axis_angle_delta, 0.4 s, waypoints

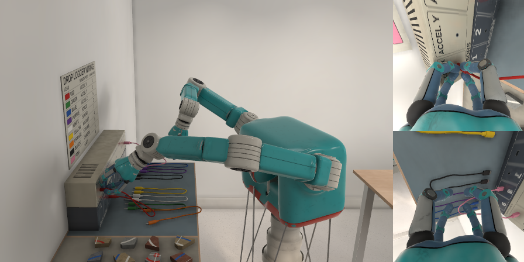R 427 -242 107, 33 -9 -94, 44 -87 24, 31, tips 0 -23 123, 23 0 123, 0 22 123, -23 0 123. L 716 51 133, 73 -22 -65, -64 -54 -54, 8, tips 0 13 119, 6 0 117, 0 -8 118, -16 0 120. Base. Camera 771 1154 650, -30 -91 -29, -95 30 2

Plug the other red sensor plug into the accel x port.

right position: 0.0 0.0 0.0; gripper: 3.2; thumb: 0.0 0.0 0.0; index: 0.0 0.0 0.0; middle: 0.0 0.0 0.0; ring: 0.0 0.0 0.0
left position: -0.5 0.1 0.4; rotation: 0.94 -0.34 0.05 0.3; gripper: 3.2; thumb: 0.0 1.4 0.3; index: 1.6 0.0 0.4; middle: 0.0 -1.3 0.3; ring: -1.1 0.0 0.2
base: 0.0 0.0 0.0
